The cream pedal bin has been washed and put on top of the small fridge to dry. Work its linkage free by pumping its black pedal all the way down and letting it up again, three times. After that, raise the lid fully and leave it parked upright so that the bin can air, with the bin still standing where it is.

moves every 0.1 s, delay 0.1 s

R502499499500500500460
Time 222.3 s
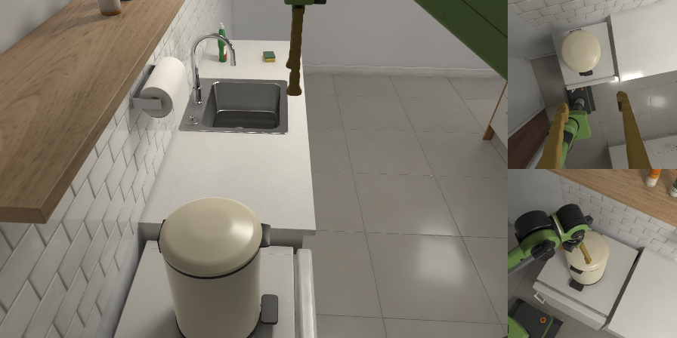C539 R520590427500600500506500600096e624575344

R502503500500500500460
R502510501500500501460
R503521500500500502460
R504531499500500502460
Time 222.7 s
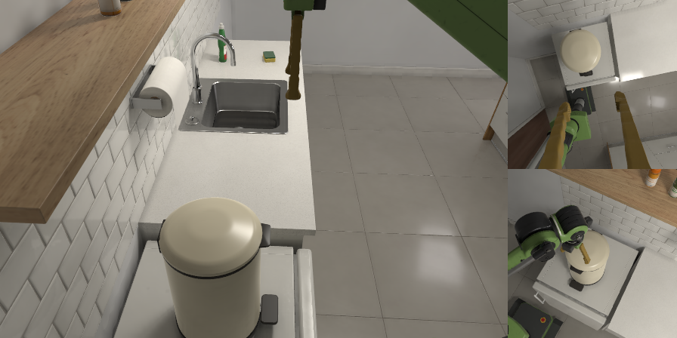C539 R520595427499600500506500600080e626574342

R504542499500500503460
R504551499500500503460
R506555498500500503460
R508555497500500503460
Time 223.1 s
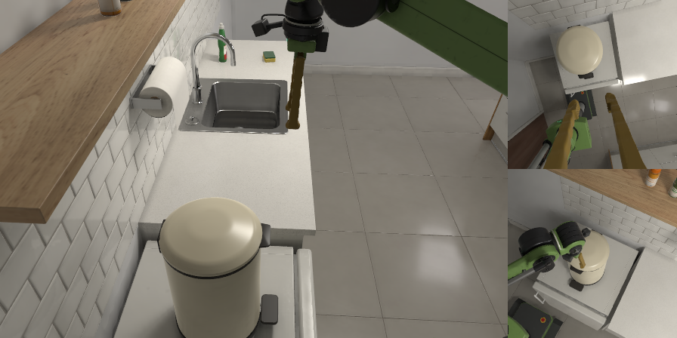C539 R521615426495600500506500600044e634574335

R508554497500500504460
R507554497500500504465
R506555496500500503500
R506555496501500503500
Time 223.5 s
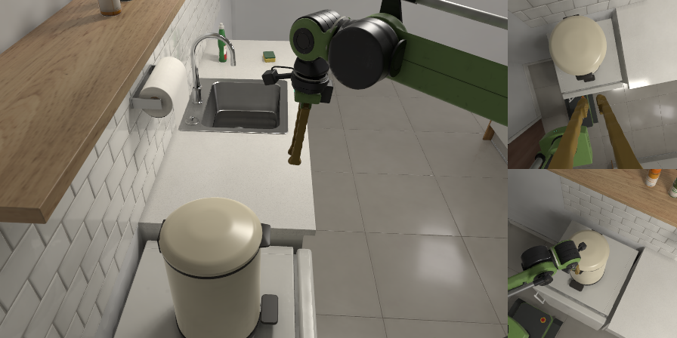C539 R523639425490600500506500600008e640574330

R507555497501500503500
R508556497500500503500
R506555497500500503500
R504553496500500503500
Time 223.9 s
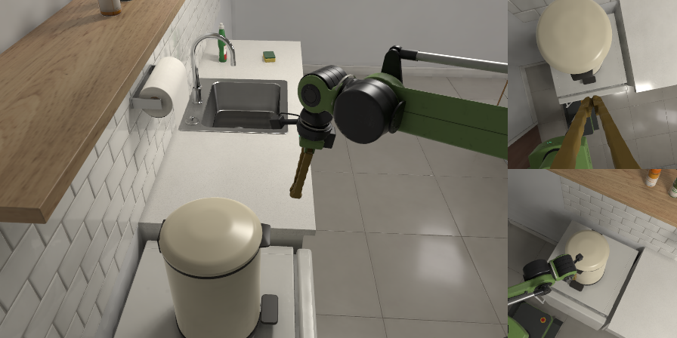C539 R525663423486599501506500600000e642575328

R504553495500500503500
R505553496500500503500
R505553497500499503500
R504554496500499504500
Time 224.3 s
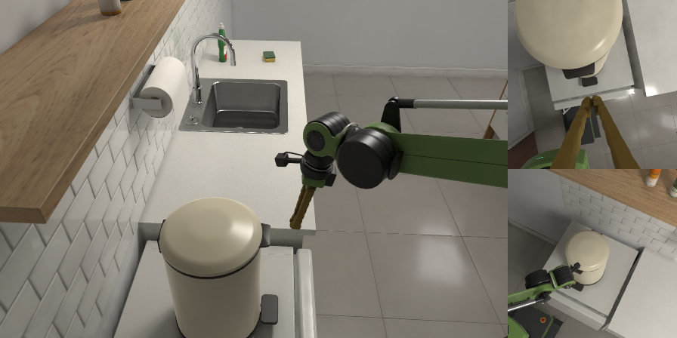C539 R527687421481598501506500600000e640574330

R503554497500500503500
R503555497500500503500
R502555497500500503500
R501557497500500503500
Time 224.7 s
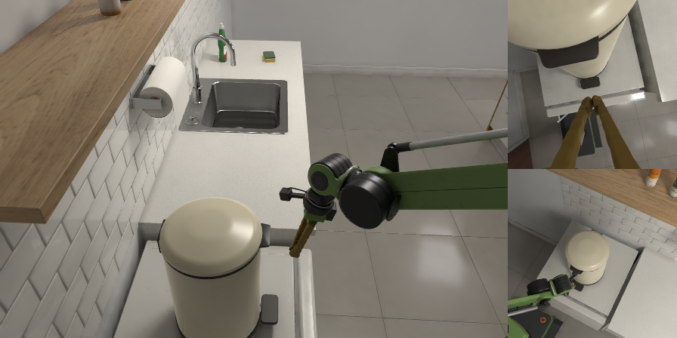C539 R527711420476597502505500600000e632574337

R500556498500500503500
R499555499500500503500
R498550500500500503500
R497544501500500502500
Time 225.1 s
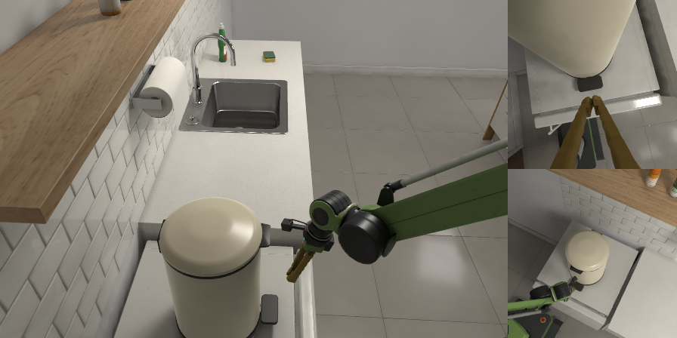C539 R526737419470595502506499600000e617576352

R497534501
R499523500499500501500
R500513499
hold
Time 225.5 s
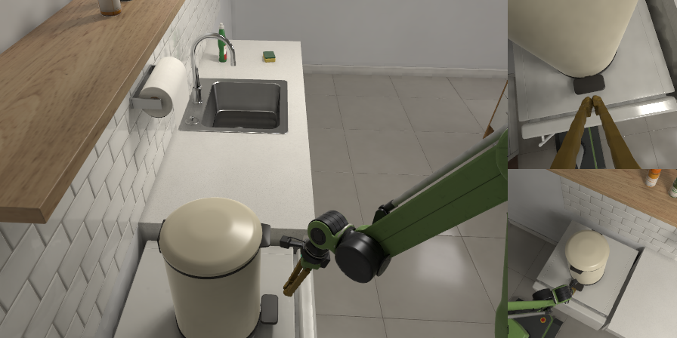C539 R525746419469595502506500600000e607580362

hold
hold
hold
hold
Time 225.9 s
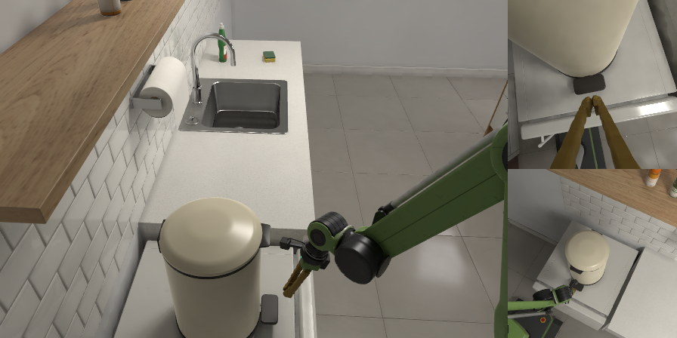C539 R525746419469595502506500600000e607580362

hold
R503498501
hold
hold
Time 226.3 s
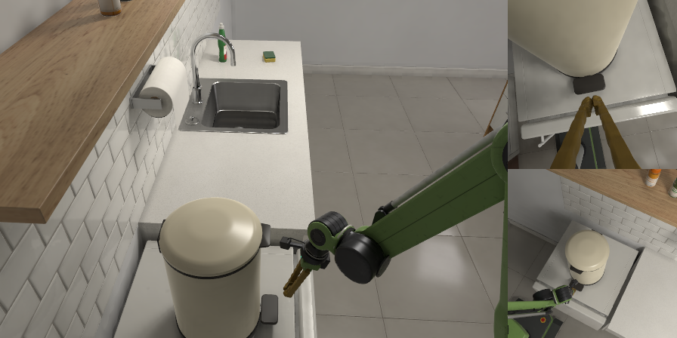C539 R525746419469595501506500600000e607579362

hold
R497502500
R492506500
R485512500
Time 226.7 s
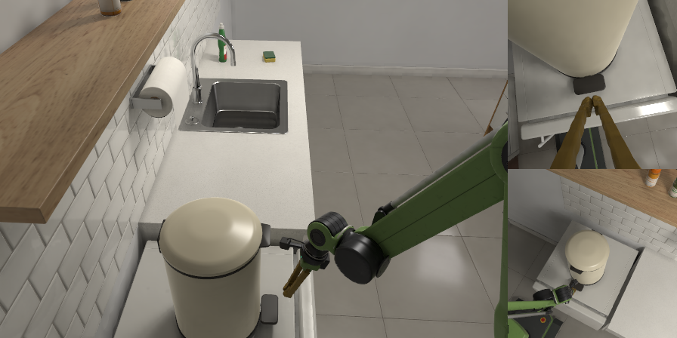C539 R523747419469595502506500600000e605580363

R480517500
R479522500
R481525499
R488523499500500500500
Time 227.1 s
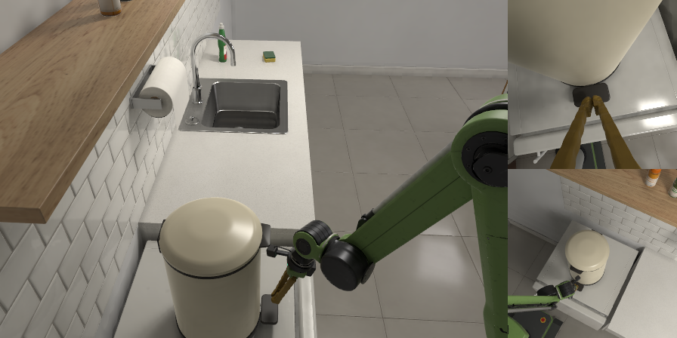C539 R515756419469595502506500600000e593586371

R495519499
R499515500
R501512500
R502510501
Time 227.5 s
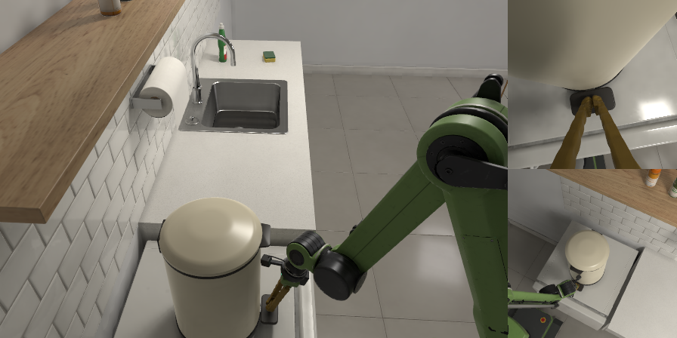C539 R513763419469595502506500600000e587590376

R502512501
R502515501
R503516501
R502515501
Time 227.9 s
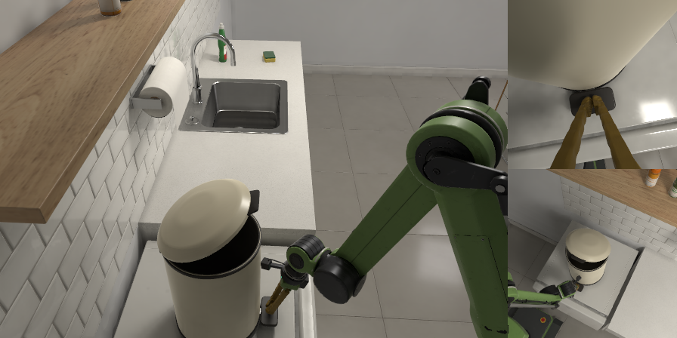C539 R513767419469595502506500600000e584592378

R502514501
R502512501
R503510501
hold
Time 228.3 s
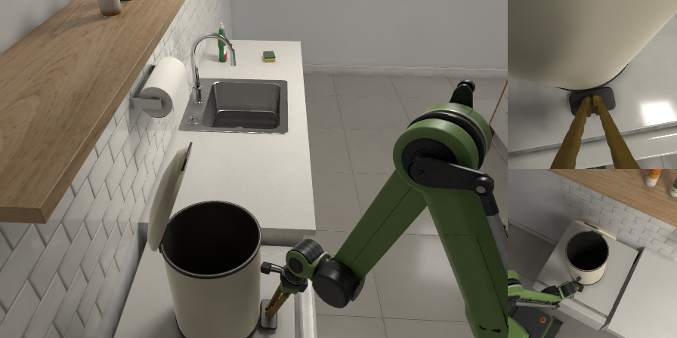C539 R513770419468595502506500600000e581595381

hold
R503503501
R503499501
R503496501
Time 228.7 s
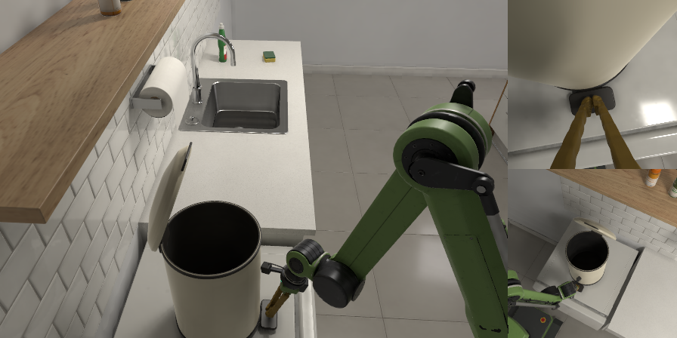C539 R513770419469595502506500600000e581594380

R502493501
R501491500
R501491500
R501492500
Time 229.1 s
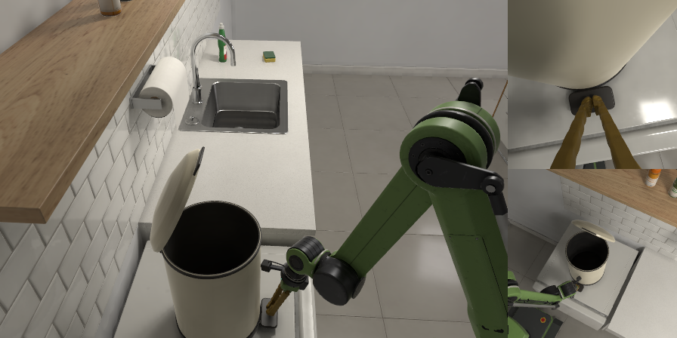C539 R513767419469595502506500600000e584592378

R501493500
R501494500
R501495500
R500495500
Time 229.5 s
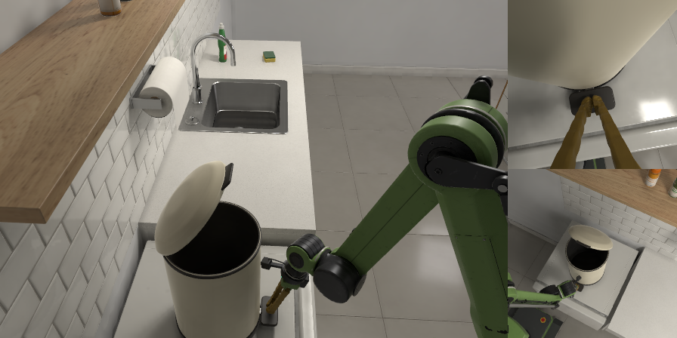C539 R513765419469595502506500600000e585591377

R500495500
R501495500
R502495501
R502495501
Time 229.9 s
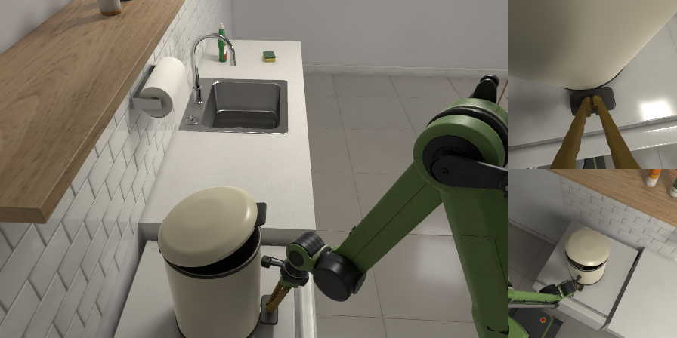C539 R513763419469595502506500600000e587590375

R501495500
R501498500
R501503500
R501507500
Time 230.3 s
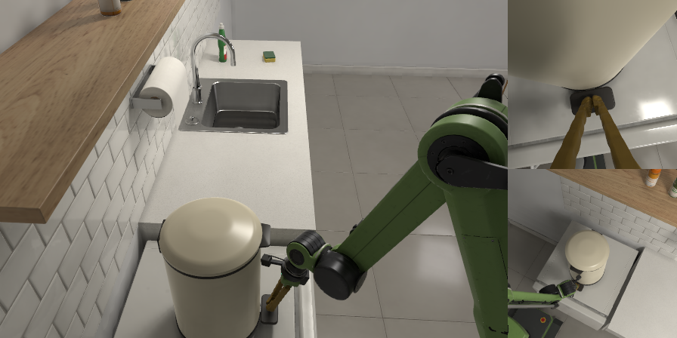C539 R513763419469595502506500600000e587590375

R500508500
R500512500
R500517500
R500518500
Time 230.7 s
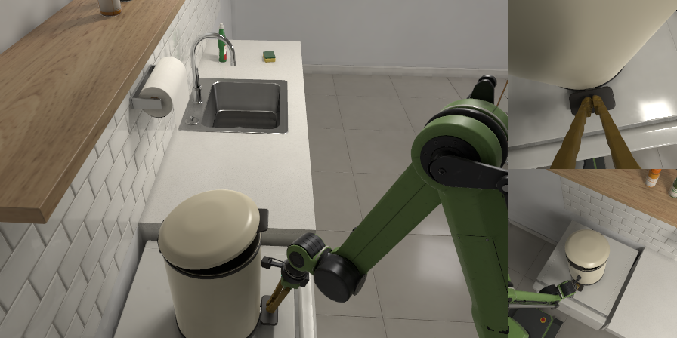C539 R513766419469595502506500600000e585591377

R500517500
R500514500
R500511500
R501508500
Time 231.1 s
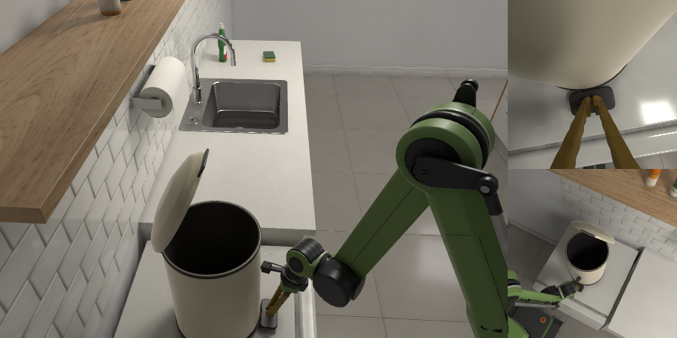C539 R513770419469595502506500600000e581594380

hold
R501502500
R501499500
R501496500
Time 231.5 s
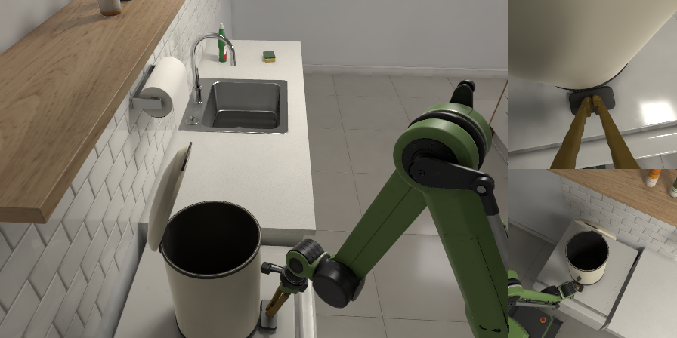C539 R513770419469595502506500600000e581594380

R501493500
R501492500
R501492500
R501492501
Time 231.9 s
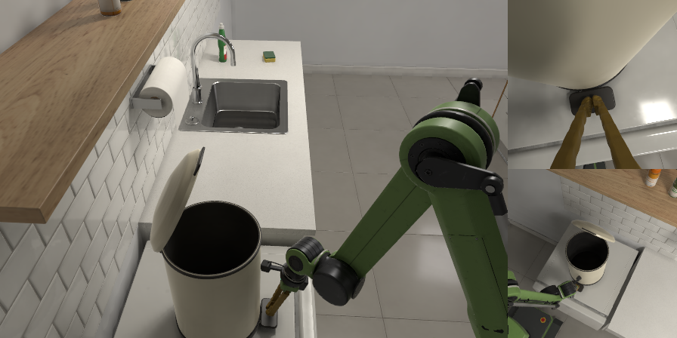C539 R513767419469595502506500600000e583592378

R502493501
R502494501
R501494500
R501494499
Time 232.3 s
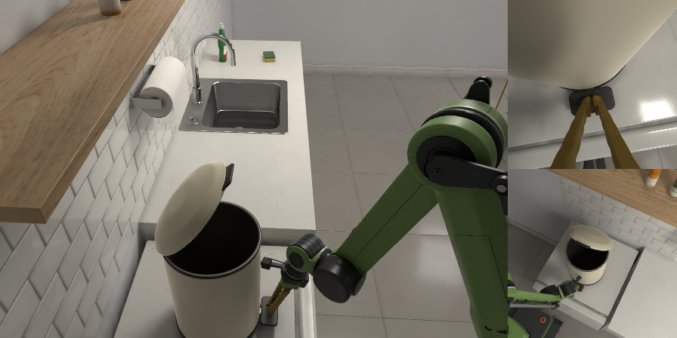C539 R513765419469595502506500600000e585591377

R501495499
R501495500
R501494500
R501495500
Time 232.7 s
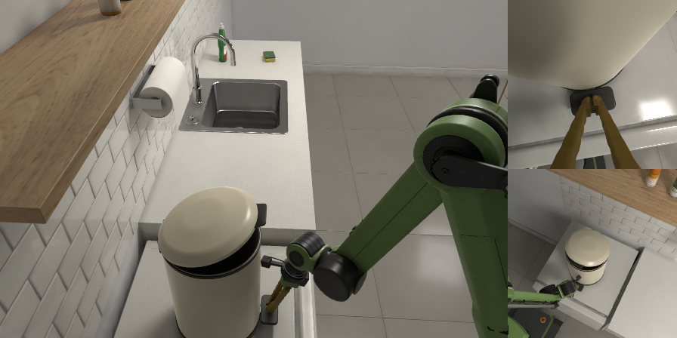C539 R513763418469595502506500600000e587590375

R501496500
R501499501
R501502501
R501507501
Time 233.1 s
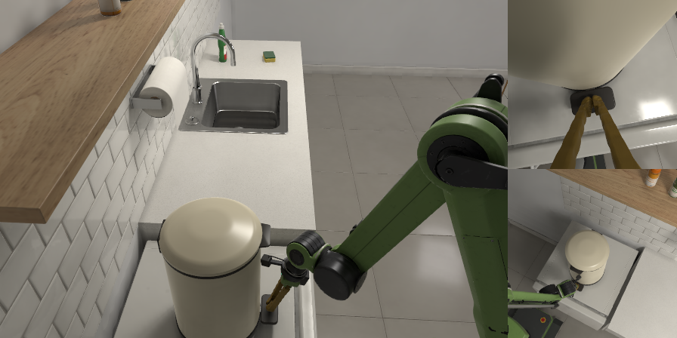C539 R513763419469595502506500600000e587589375

R501509500
R501513500
R501516500
R501517501
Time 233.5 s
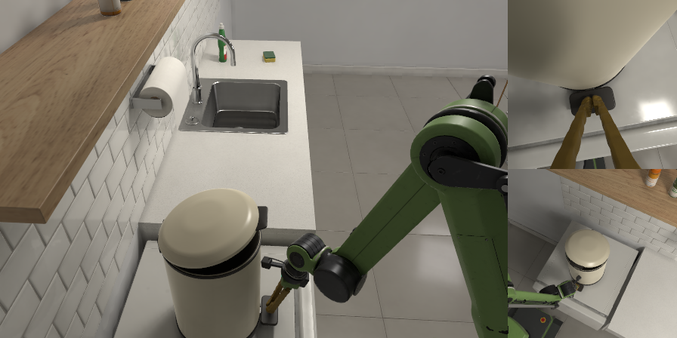C539 R513766419469595502506500600000e585591377

R501517501
R501515501
R501512501
hold
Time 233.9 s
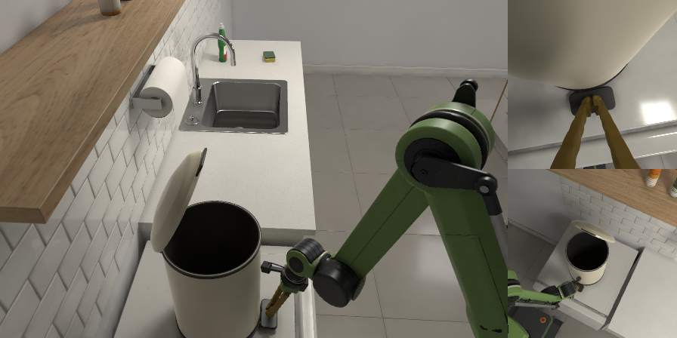C539 R513770419469595502506500600000e581594381

hold
R501503501
R501500501
R502497501
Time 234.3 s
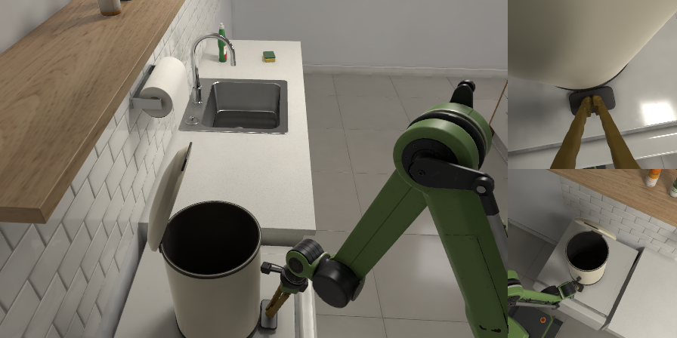C539 R513770419469595502506500600000e581594380

R502493500
R502491500
R501492500
R501493500
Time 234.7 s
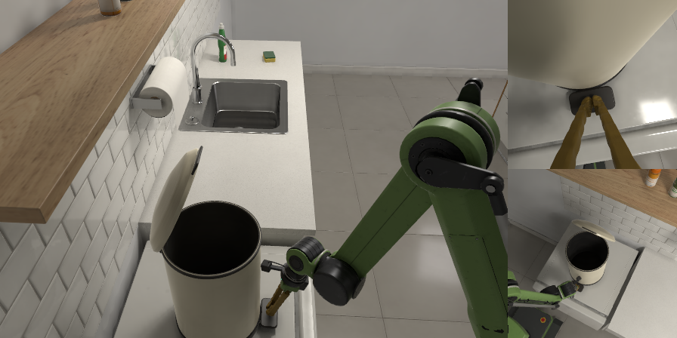C539 R513767419469595502506500600000e583592379

R501493500
R501494500
R502495500
R501495500
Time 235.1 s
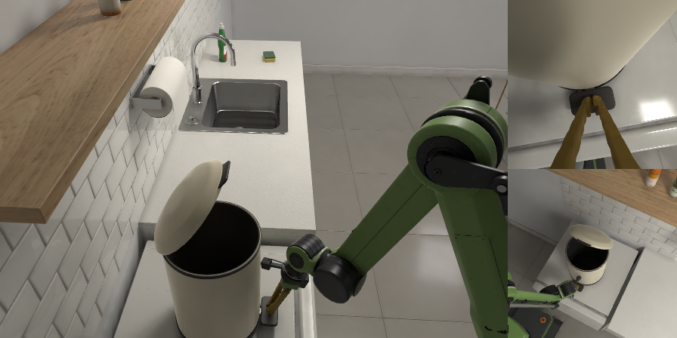C539 R513765419469595502506500600000e585591377

R501494500
R501494501
R501495500
R501494500
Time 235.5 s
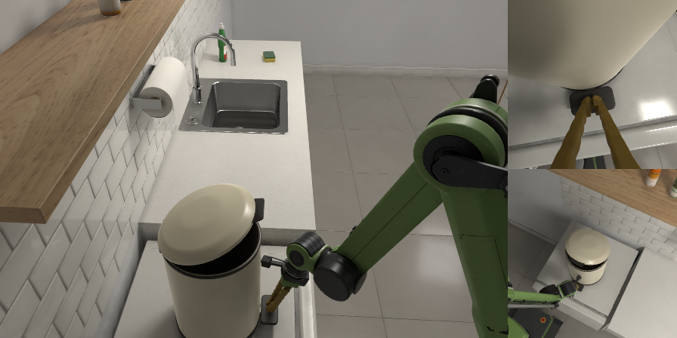C539 R513763419469595502506500600000e587590375

R501494500
R501496500
hold
hold
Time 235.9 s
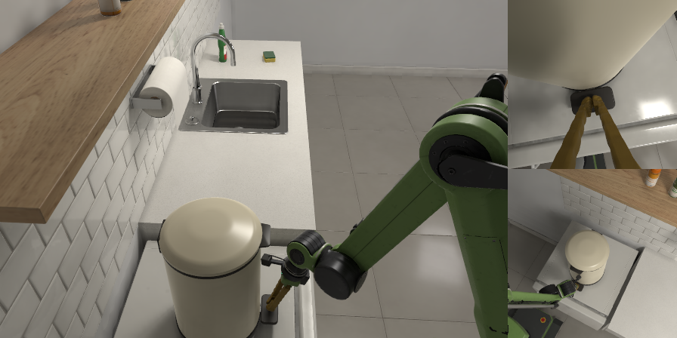C539 R513762418469595502506500600000e588589374

R501495500500500502500
R502489500500500505500
R504481501501500509500
R504475501501500512500
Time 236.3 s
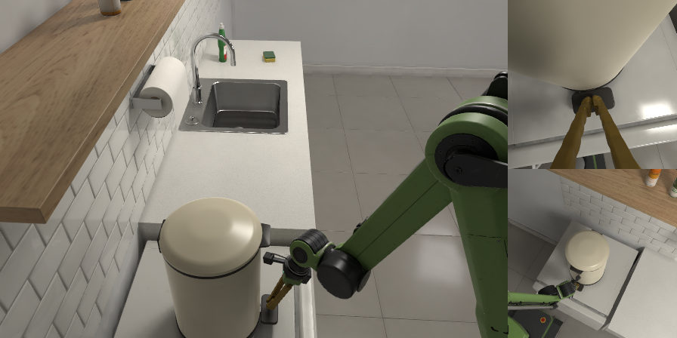C539 R514758419463593502506500600000e592587373

R505469500501500515500
R505466500501500518500
R505464500501500519500
R504463500501500519500
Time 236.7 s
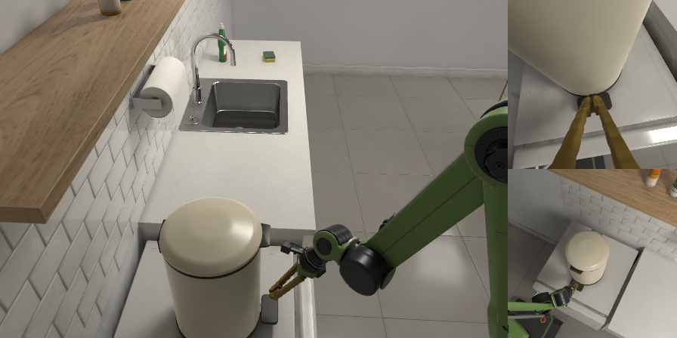C539 R515744418443582503506500600000e604581367

R504463500501500519500
R504463500501500519500
R503462500501500520500
R502462500501500519500
